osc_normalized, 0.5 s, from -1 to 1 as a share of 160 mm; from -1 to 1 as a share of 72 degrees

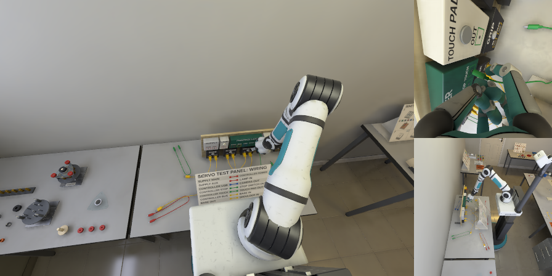R 549 -243 981, 44 -4 -90, -68 64 -36, 26, tips 0 32 87, 20 -6 146, -3 -10 124, -12 17 146, 18 6 102. Base. Camera 16 175 1875, 59 -9 -80, -14 -99 0

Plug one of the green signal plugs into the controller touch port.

[-0.033, -0.004, -0.058, -0.002, -0.049, 0.037, 0.60, 0.000, 0.000, 0.000, 0.000, 0.000, 0.000, 0.000, 0.000, 0.000, 0.000, 0.001, 0.006, 0.000, 0.000, 0.000, 0.000, 0.000, 0.000]
